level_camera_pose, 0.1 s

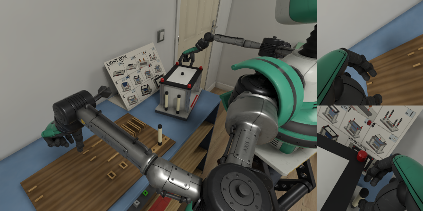R 170 512 1085, -14 96 -25, -90 -2 44, 32, tips 15 24 124, 24 70 125, 7 71 125, -10 40 66, -21 39 60. L -256 422 363, 0 100 1, 87 1 -50, 32, tips 15 -23 125, 24 -70 125, 7 -71 125, -10 -40 66, -21 -39 59. Base. Camera 1554, 0 60 80, 100 1 0
R542628521486596475410498544032t500500500i500500500m500500500r500500500l500500500 L436605341500600501587501450032t500500500i500500500m500500500r500500500l500500500 B500500500

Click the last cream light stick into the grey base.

R543622523486596475410498543032t499500500l500500499 L436605341500600501587501450033
